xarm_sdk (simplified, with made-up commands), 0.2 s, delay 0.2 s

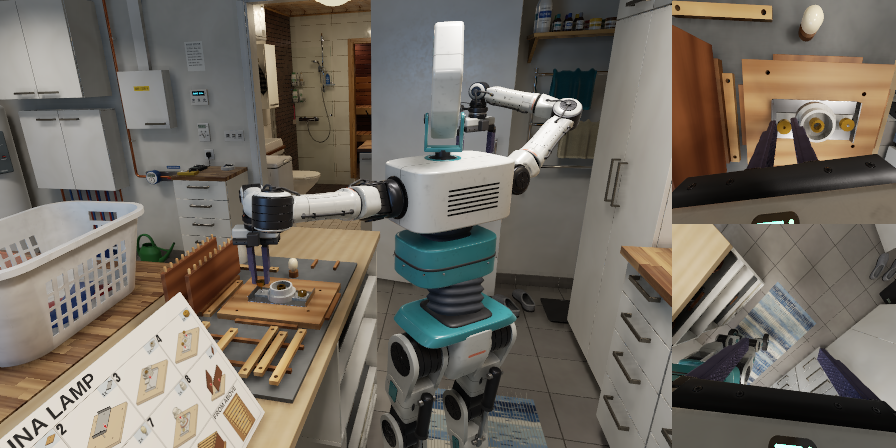R 350 -369 319, 0 0 -100, 0 -100 0, 128. L 249 505 82, 0 0 -100, -47 -88 0, 26. Base. Camera -895 761 647, 86 -38 -33, -42 -91 -3
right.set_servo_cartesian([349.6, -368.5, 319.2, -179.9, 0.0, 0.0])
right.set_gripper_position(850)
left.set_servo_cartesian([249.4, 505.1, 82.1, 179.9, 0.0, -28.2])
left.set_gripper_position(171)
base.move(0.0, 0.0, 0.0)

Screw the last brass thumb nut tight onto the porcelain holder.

left.set_servo_cartesian([249.0, 506.1, 75.7, 179.9, 0.0, -28.2])
left.set_gripper_position(99)
base.move(-0.3, 0.0, 0.0)
